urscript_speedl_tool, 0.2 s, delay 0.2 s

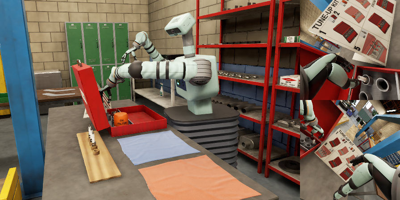R -149 113 1756, 0 100 0, -98 0 -18, 81, tips 13 -10 103, 18 89 104, 3 90 105. L -290 331 1452, -1 100 -5, 95 -1 -31, 32, tips 12 -17 105, 17 -61 106, 3 -62 105. Base. Camera 448, -1 22 97, 100 3 0

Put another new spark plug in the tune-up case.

speedl(in_tool([0.000, 0.000, 0.000, 0.00, 0.00, 0.00]), a=5) # right
rq_move(0) # right
set_thumb([0.000, 0.000, 0.000]) # right
set_index([0.000, 0.000, 0.000]) # right
set_middle([0.000, 0.000, 0.000]) # right
speedl(in_tool([-0.042, 0.036, -0.042, 0.02, 0.06, 0.00]), a=5) # left
rq_move(154) # left
set_thumb([0.000, 0.000, 0.000]) # left
set_index([0.000, 0.000, 0.000]) # left
set_middle([0.000, 0.000, 0.000]) # left
set_base([0.000, 0.000, 0.00])
